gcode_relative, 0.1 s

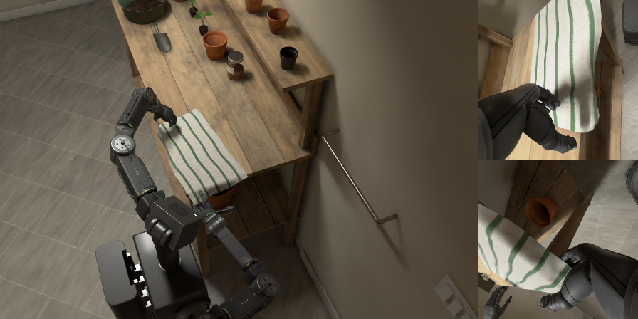R 252 369 1, -10 98 19, -5 19 -98, 55, tips 13 5 104, 18 73 106, 3 73 105, -11 73 102, -22 72 92. L 220 775 39, -4 39 -92, -79 55 27, 57, tips 13 -4 104, 17 -73 105, 3 -74 105, -11 -75 102, -23 -74 92. Camera 22 -661 1623, 22 56 -80, 93 -36 0

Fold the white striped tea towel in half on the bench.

T1 G91 G1 X-0.8 Y-0.6 Z-3.7 A-0.4 B-0.2 C0.1 S56.0
T2 G91 G1 X-3.4 Y-0.8 Z4.4 A-1.9 B-2.2 C2.6 S58.0
